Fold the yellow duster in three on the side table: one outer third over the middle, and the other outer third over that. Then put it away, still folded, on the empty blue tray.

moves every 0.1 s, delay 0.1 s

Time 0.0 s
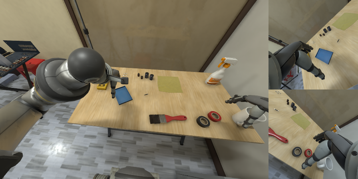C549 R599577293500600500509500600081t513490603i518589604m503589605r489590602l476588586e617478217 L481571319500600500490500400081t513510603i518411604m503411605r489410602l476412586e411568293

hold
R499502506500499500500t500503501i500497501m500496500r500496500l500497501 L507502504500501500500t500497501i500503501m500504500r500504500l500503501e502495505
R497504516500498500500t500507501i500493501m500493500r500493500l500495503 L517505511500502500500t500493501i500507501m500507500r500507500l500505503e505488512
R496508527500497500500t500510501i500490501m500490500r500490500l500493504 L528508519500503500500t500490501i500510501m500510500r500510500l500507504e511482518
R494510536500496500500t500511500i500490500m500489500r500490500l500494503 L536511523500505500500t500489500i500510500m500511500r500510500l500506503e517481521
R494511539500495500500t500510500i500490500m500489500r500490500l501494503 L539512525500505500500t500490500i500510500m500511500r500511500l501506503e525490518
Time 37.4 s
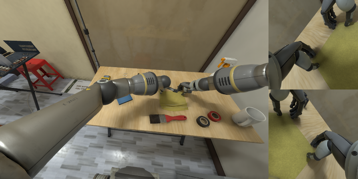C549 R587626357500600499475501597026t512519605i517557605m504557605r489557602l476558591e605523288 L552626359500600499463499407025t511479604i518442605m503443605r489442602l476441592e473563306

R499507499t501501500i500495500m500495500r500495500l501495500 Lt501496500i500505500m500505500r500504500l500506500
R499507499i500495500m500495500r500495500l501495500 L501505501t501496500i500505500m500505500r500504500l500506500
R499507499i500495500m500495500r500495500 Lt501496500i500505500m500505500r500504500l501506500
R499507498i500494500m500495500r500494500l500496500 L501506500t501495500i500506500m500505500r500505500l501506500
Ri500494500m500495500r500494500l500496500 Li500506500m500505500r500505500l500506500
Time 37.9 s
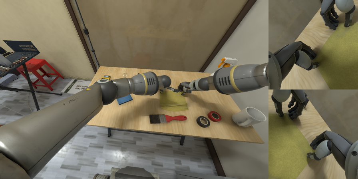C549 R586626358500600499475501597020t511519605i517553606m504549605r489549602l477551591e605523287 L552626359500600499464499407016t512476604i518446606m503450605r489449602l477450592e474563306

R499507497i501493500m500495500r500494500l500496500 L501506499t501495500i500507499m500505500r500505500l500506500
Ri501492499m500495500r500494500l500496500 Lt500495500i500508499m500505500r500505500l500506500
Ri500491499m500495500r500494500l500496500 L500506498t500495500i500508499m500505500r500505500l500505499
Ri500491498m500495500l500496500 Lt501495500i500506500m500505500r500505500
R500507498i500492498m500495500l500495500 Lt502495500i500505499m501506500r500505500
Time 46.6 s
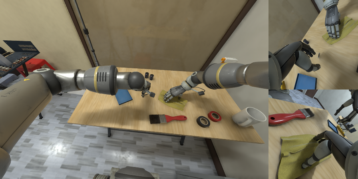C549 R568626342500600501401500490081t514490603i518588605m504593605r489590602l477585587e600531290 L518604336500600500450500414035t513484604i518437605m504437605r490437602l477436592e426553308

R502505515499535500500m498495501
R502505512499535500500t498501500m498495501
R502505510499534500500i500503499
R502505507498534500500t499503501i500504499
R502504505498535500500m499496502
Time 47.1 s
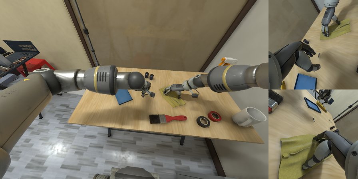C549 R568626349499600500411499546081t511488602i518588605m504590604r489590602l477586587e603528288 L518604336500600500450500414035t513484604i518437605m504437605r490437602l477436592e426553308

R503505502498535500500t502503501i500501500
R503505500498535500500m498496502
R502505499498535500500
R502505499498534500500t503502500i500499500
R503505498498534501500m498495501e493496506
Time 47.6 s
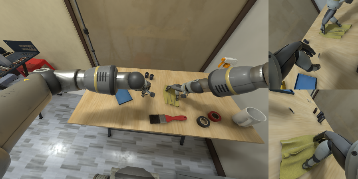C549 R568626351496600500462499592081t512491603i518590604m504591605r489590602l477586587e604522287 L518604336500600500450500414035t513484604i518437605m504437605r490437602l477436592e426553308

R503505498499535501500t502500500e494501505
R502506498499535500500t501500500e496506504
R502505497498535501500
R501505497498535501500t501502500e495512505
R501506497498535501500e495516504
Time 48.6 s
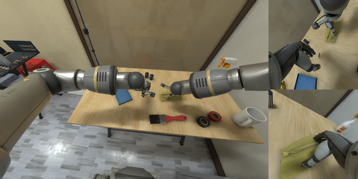C549 R568626351496600507573498569081t514494604i518589604m504590605r489590602l477587586e598531292 L518604336500600500450500414035t513484604i518437605m504437605r490437602l477436592e426553308

R502506496t500501500
R501506497498502501500m497495501
hold
Rm497494501
hold
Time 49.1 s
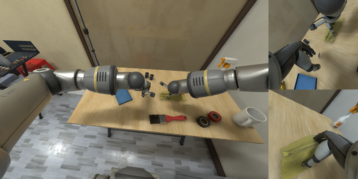C549 R568626351496600508577498564081t514494603i518589604m503590605r489590602l477587586e597532292 L518603336500600500450500414035t513484604i518437605m504437605r490437602l477436592e426553308

Rm497494501
hold
hold
hold
Rt500501500
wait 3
Rm499495501
hold
Rm499495502
Rt499501501
hold
hold
Rt499500499m500495501
hold
hold
Rt500501500
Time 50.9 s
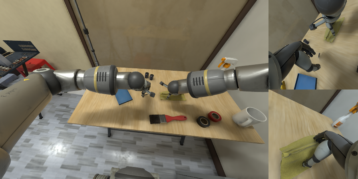C549 R568626351496600508577498564081t513494603i518589604m503590605r489590602l477587586e597532292 L518603336500600500450500414035t513484604i518437605m504437605r490437602l477436592e426553308

Rt500501501
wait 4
Rt500500499
hold
Rt499500500
Rt500501501
Rt500501501m499495502
hold
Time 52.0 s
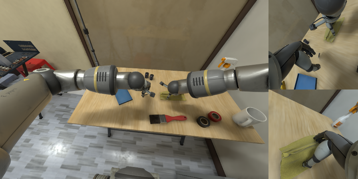C549 R568626351496600508577498564081t513494604i518589604m503590605r489590602l477587586e597532292 L518603336500600500450500414035t513484604i518437605m504437605r490437602l477436592e426553308

hold
Rt500500499
Rt500499499
Rt500499500
R501503498498499501500 L501501501t500498500i500502500m500502500r500502500l500502500
R503493499498495501500 L502501502i500501500m499500500r500504500l500504500
R505482500499490501500m499495501 L503501504t500494500i500503500m500501500
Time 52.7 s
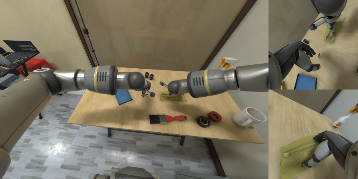C549 R568625350496600506575499567081t513493604i518589604m503587607r489590602l477587586e598530291 L518604336500600500450500414032t513483604i518438605m503438605r490438602l477438592e427553308

R508476502499480500500t500498500m500501499 L506501506500499500500t500499500i500502500m500502500r500501500l500501500
R510480503498472499500t500496499m501504498 L508503508500498500500t500499500i500501500m500501500r500501500
R514486505499469498500t500497500 L512506512500497500500t500494499i500504500m500502500
R517489506499469498500 L516508515500497500500t500499500i500502500
R519492506499469498500m500501500 L520509516500496500500t500498500l500501500
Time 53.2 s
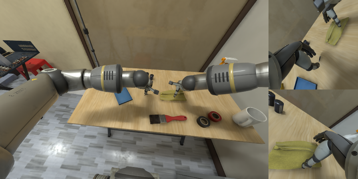C549 R574615352496600503539498592081t513490603i518589604m503589605r489590602l477587586e607522285 L522605341500600500453500412025t513478604i518442605m503440605r490441602l477439592e431554309

R519496507499469498500 L523510518500496500500t500502500i500499500m500501500
R519501507499469498500 L528511520500495500500t500502500e535503504
R518503507499471499500 L532513520500494500500e541503502
R516504506499477499500 L536514519501494500500e545505499
R512505504499483499500 L536514516501495500500
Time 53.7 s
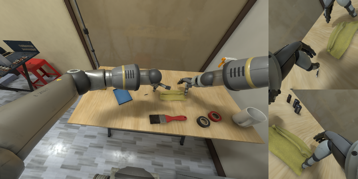C549 R584614356499600500483500598081t513490603i518589604m503589605r489590602l477587586e608514282 L538611352500600499461499408026t512480604i518441605m503441605r490441602l477440592e449556311

R507506502 L529512511500495500500
R503504501500498500500 L520508506
L510504502
L503502501501499500500
hold
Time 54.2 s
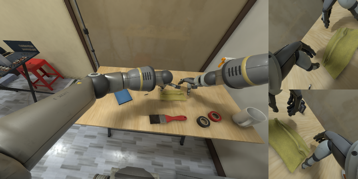C549 R587616357500600500471500596081t513490603i518589604m503589605r489590602l477587586e604513285 L549616356500600500467500406026t512480604i518441605m503441605r490441602l477440592e467559309

hold
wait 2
R499500501
hold
hold
Ri500499501l500499500
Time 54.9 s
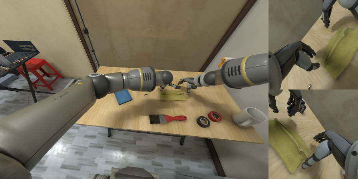C549 R587616357500600500472500596081t513490603i518589604m503589605r489590602l477587586e604513286 L549616356500600500467500406026t512480604i518441605m503441605r490441602l477440592e467559309

R499502503501499500500t500503501i500492501m500496500r500497500l500497502 L503501502501501500500
R497503506503499500500t500507501i500488501m500492500r500493500l500495503 L505503504502501500500
R497504507504499500500t500509501i500487500m500490500r500490500l500494503 L507505505503502500500
R498504507504498500500t499510500i500489500m500490500r500490500l500492503 L507504506504502500500
R497505508504498499500t499510500i500490500m500490500r500490500l500490503 L507504506504502500500
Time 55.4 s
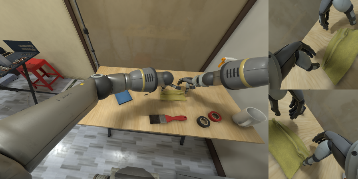C549 R586617359500600504470496595068t513498605i517575605m503580605r490581602l477580590e606516285 L552617358500600504465503406026t512480604i518441605m503441605r490441602l477440592e469559308

R497505508504498499500t500511500i500490500m500489500r500489500l500490501 L507504506504502500500
R498504507504498500500t500511500i500489500m500489500r500489500l500490500 L506504506504501500500
R498503506503499500500t500511500i500495500m500489500r500489500l500490500 L506504505503501499500
R498503505502500500500t500510500i500495500l500496500 L505503504503501500500
R499502504502499500500t500503500m500495500r500495500l500496500 L503502503502501500500
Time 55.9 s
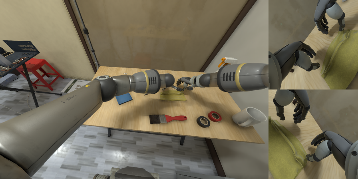C549 R584619364501599511467490594034t512516605i517561605m503562605r490563603l477563592e608524283 L555619362500599511462510408026t512480604i518441605m503441605r490441602l477440592e474560307

Rt500503500m500496500r500496500
Rm500499500
R499500500t500508498i500496499m500498499
Rt500502500i501500500m500499500
R500502500t500504499i500498500 L500502500
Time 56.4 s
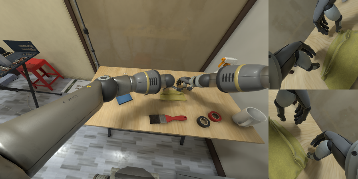C549 R584619364501599512466489593025t513521604i517557605m504559605r490559603l477561592e608525283 L556619362500599512462511408026t512480604i518441605m503441605r490441602l477440592e474560306

R499509501t500498501i500502501 L501509498
R499516501i500501500 L502516497
R500516501 L502516498
R500510500 L500511499
R499505500 L499506499
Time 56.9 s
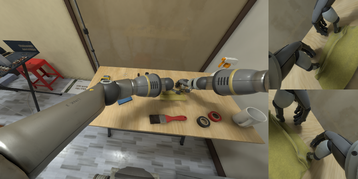C549 R584625365500599512466489594026t512520605i518558605m504559605r490559603l477561592e608530284 L556625361500599512462511408026t512480604i518441605m503441605r490441602l477440592e476563305

R500505500 L500504501e502498500
R500505502t501500500 L500503506
R501505505 L499503511t501501501
R501505508 L500503514
R501505509t501501500 L499504516
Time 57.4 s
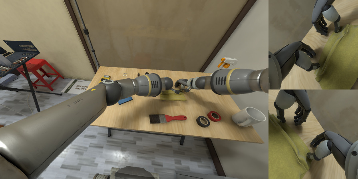C549 R584625367501599512466489594027t512519605i518558605m504559605r490559603l477561592e606531286 L556626365500599512462511408027t513481604i518441605m503441605r490441602l477440592e479562305

R502505509t501502500 L499504517
R501505508 L499504515
R501505506 L499504512
R501505505 L499504508t499499500
Rt500502500 L499504506t499498500
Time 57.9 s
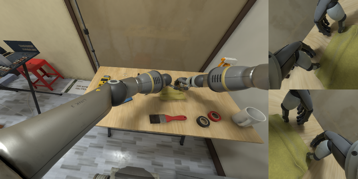C549 R584625370501599511466489594027t513519605i518558605m504559605r490559603l477561592e603530289 L556626371500599511462511408027t513481605i518441605m503441605r490441602l477440592e483561303

hold
L499504502
Rt500503500
R501503501 L499503502
R501496500 L498495501
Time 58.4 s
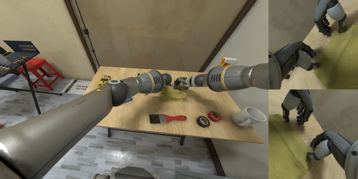C549 R584625370501599511466490594026t513521604i518558605m504559605r490559603l477561592e602530289 L556626371500599511462511408026t513480605i518441605m503441605r490441602l477440592e484561303

R501489499499500500500 L497488500500499500500
R501486498497501500500t499500500 L496485498499498500500
R500488496496501501500t499498500 L495488494497498500500t500501500
R501493496496500501500e493486504 L494493494495497500500
R501494496495500500500e498490501 L495494495495497500500
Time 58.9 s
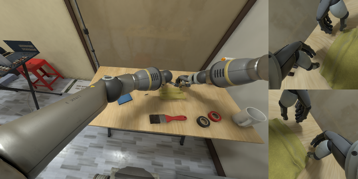C549 R585620368500600506467494594026t512521605i518558605m504559605r490559603l477561592e600522291 L554620369500600507465507407026t512480605i518441605m503441605r490441602l477440592e478559306

R502493495495501500500e499491499 L495493494495497500500
R502494493495501500500e500491499 L493494492495497500500
R502497493496501500500e500494499 L492498492495497500500e491497504
R501502496497501500500e500498500 L495502495
hold
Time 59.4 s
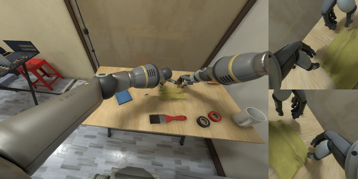C549 R586617365500600499468501595026t512520605i518558605m504559605r490559603l477561592e600518290 L551617365500600499470499405027t512480605i518441605m503441605r490441602l477440592e473557308

R500500499
hold
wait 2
R500501500 L500501499
hold
R500501500
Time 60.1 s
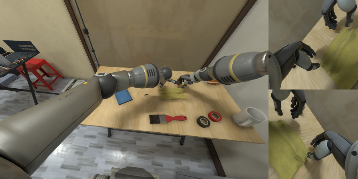C549 R586617365500600499468501595026t512520605i518558605m504559605r490559603l477561592e600518290 L551617365500600499470499405027t512480605i518441605m503441605r490441602l477440592e473557308

L500501500
R500501500
hold
R501505500500499500500 L501505499499499500500
R502511500500498500500 L502512497499497500500
R503517500500497500500 L503517496500497500500
R503520501 L502519497
